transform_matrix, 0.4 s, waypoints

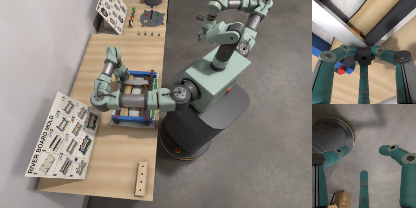R 334 -354 170, 0 0 -100, -29 -96 0, 64, tips 0 -40 147, 35 20 147, -35 20 146. L 477 296 101, 0 0 -100, -46 89 0, 28, tips 0 23 147, 19 -11 146, -19 -11 147. Base. Camera -154 519 1002, 34 -27 -90, -65 -76 -1
right matrix: 0.958 -0.286 0.000 0.334 -0.286 -0.958 0.005 -0.354 -0.001 -0.005 -1.000 0.170; gripper: 0.064; thumb: 0.000 -0.040 0.147; index: 0.035 0.020 0.147; middle: -0.035 0.020 0.146
left matrix: -0.887 -0.462 0.001 0.477 -0.462 0.887 -0.001 0.296 -0.001 -0.001 -1.000 0.101; gripper: 0.028; thumb: 0.000 0.023 0.147; index: 0.019 -0.011 0.146; middle: -0.019 -0.011 0.147
base: 0.000 0.000 0.000

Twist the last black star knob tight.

right thumb: 0.000 -0.041 0.146; middle: -0.035 0.020 0.147
left matrix: -0.976 0.218 -0.001 0.477 0.218 0.976 0.000 0.297 0.001 0.000 -1.000 0.101; gripper: 0.014; thumb: 0.000 0.011 0.142; index: 0.005 -0.003 0.140; middle: -0.003 -0.001 0.140
